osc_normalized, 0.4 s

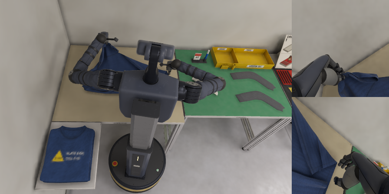R 520 -137 98, 0 0 -100, 99 16 0, 35, tips 15 22 124, 21 72 125, 4 72 126, -13 72 122, -28 74 109. L 627 382 209, 27 4 -96, -95 -15 -27, 0, tips 14 -38 125, 21 -52 126, 3 -51 125, -13 -47 122, -28 -49 110. Base. Camera -618 9 1338, 57 0 -82, 12 -99 9

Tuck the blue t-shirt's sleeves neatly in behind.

[0.002, -0.001, 0.020, 0.000, 0.000, 0.000, 0.26, 0.000, 0.000, 0.000, 0.000, 0.000, 0.000, 0.000, 0.000, 0.000, 0.000, 0.000, 0.000, 0.000, 0.000, 0.000, 0.233, 0.051, -0.061, 0.014, -0.059, -0.003, 1.00, 0.000, 0.000, 0.000, 0.000, 0.000, 0.000, 0.000, 0.000, 0.000, 0.000, 0.000, 0.000, 0.000, 0.000, 0.000, 0.000, 0.000, 0.000]
